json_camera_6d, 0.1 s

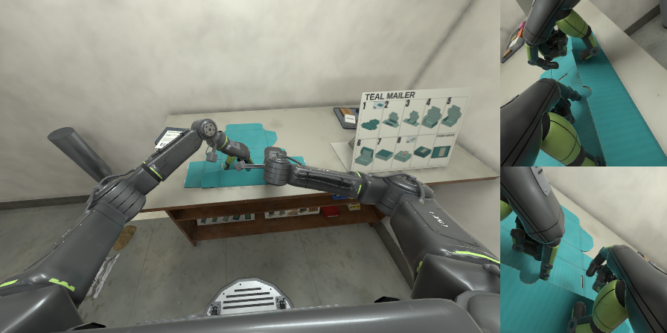R 71 -1 659, 3 42 91, 10 -90 42, 26, tips 17 18 106, 16 75 108, 6 44 74, -10 40 66, -22 39 60. L -38 9 683, 1 65 76, -99 12 -9, 71, tips 14 13 122, 15 -102 125, 6 -43 74, -10 -40 66, -21 -39 60. Base. Head -4 49. Camera 1351, 0 -66 -75
{"right": {"position": [0.071, -0.001, 0.659], "rotation": [-0.994, -0.079, 0.072, 0.102, -0.903, 0.416], "gripper": 0.026, "thumb": [0.017, 0.018, 0.106], "index": [0.016, 0.075, 0.108], "middle": [0.006, 0.044, 0.074], "ring": [-0.010, 0.040, 0.066], "little": [-0.022, 0.039, 0.060]}, "left": {"position": [-0.038, 0.009, 0.683], "rotation": [0.149, 0.750, -0.644, -0.989, 0.119, -0.090], "gripper": 0.071, "thumb": [0.014, 0.013, 0.122], "index": [0.015, -0.102, 0.125], "middle": [0.006, -0.043, 0.074], "ring": [-0.010, -0.040, 0.066], "little": [-0.021, -0.039, 0.060]}, "base": [0.000, 0.000, 0.000], "head": [-0.069, 0.850]}

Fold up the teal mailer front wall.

{"right": {"position": [0.072, -0.002, 0.666], "rotation": [-0.994, -0.079, 0.072, 0.102, -0.900, 0.424], "gripper": 0.025, "thumb": [0.019, 0.019, 0.106], "index": [0.016, 0.075, 0.108], "middle": [0.006, 0.043, 0.074], "ring": [-0.010, 0.040, 0.066], "little": [-0.021, 0.039, 0.059]}, "left": {"position": [-0.041, 0.023, 0.693], "rotation": [0.141, 0.743, -0.655, -0.990, 0.104, -0.094], "gripper": 0.056, "thumb": [0.014, 0.007, 0.123], "index": [0.018, -0.092, 0.127], "middle": [0.006, -0.043, 0.074], "ring": [-0.010, -0.040, 0.066], "little": [-0.022, -0.039, 0.060]}, "base": [0.000, 0.000, 0.000], "head": [-0.069, 0.850]}
